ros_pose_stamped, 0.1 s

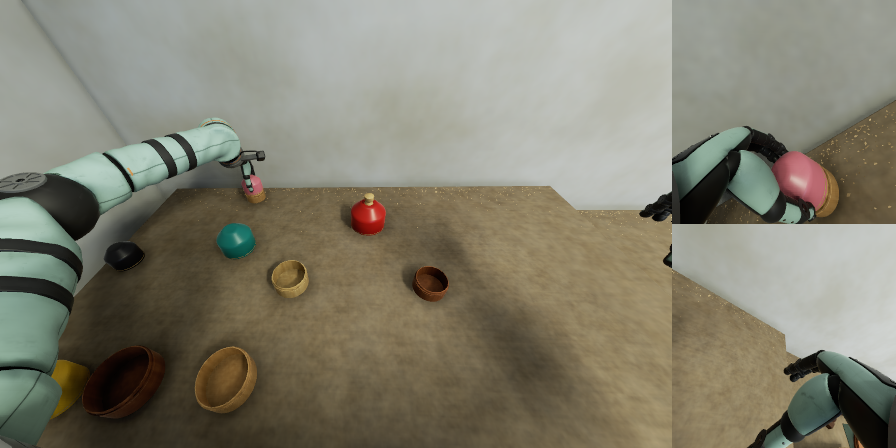R 478 -354 200, 0 1 -100, 93 -38 0, 81, tips 13 -10 103, 18 89 104, 3 89 105. L 703 409 61, 1 0 -100, -90 -44 -1, 51, tips 13 -5 105, 20 -69 105, 5 -69 105. Base. Head 12 32. Camera 192 19 436, 69 18 -70, 20 -98 -4
right_pose: {position: {x: 0.4776, y: -0.3543, z: 0.2004}, orientation: {x: -0.829, y: -0.559, z: -0.002, w: 0.002}}
right_gripper: {position: 0.0806}
right_thumb: {thumb_x: 0.0126, thumb_y: -0.0103, thumb_z: 0.1033}
right_index: {index_x: 0.0178, index_y: 0.0890, index_z: 0.1043}
right_middle: {middle_x: 0.0034, middle_y: 0.0895, middle_z: 0.1053}
left_pose: {position: {x: 0.7026, y: 0.4087, z: 0.0612}, orientation: {x: -0.850, y: 0.527, z: -0.005, w: 0.002}}
left_gripper: {position: 0.0508}
left_thumb: {thumb_x: 0.0131, thumb_y: -0.0054, thumb_z: 0.1045}
left_index: {index_x: 0.0198, index_y: -0.0691, index_z: 0.1054}
left_middle: {middle_x: 0.0052, middle_y: -0.0686, middle_z: 0.1051}
base: {forward: 0.0000, left: 0.0000, turn_left: 0.000}
head: {pan: 0.211, tilt: 0.563}

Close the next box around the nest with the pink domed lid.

right_pose: {position: {x: 0.4778, y: -0.3544, z: 0.2003}, orientation: {x: -0.829, y: -0.559, z: -0.002, w: 0.003}}
right_thumb: {thumb_x: 0.0126, thumb_y: -0.0102, thumb_z: 0.1033}
left_pose: {position: {x: 0.7030, y: 0.4085, z: 0.0595}, orientation: {x: -0.850, y: 0.527, z: -0.005, w: 0.002}}
left_gripper: {position: 0.0355}
left_thumb: {thumb_x: 0.0151, thumb_y: -0.0344, thumb_z: 0.0996}
left_index: {index_x: 0.0178, index_y: -0.0531, index_z: 0.1023}
left_middle: {middle_x: 0.0052, middle_y: -0.0556, middle_z: 0.1021}
base: {forward: 0.0002, left: 0.0001, turn_left: 0.000}
head: {pan: 0.212, tilt: 0.564}
